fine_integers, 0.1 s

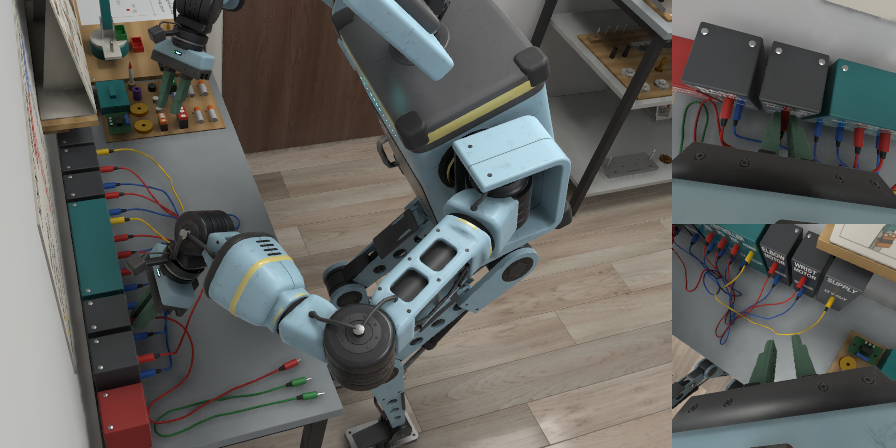R 483 -275 182, 38 34 -86, 67 -74 0, 23. L 615 154 88, 53 3 -85, 1 -100 -2, 11. Base. Camera 668 899 1110, -32 -62 -72, -94 33 13
48269,-27473,18201,-26699,-10275,-7316,2269,61488,15450,8752,-29966,-115,-8579,1070,0,0,0

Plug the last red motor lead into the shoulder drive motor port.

48217,-27458,18226,-26701,-10277,-7322,2269,61237,15454,8755,-29980,-119,-8463,39,10,-4,-2
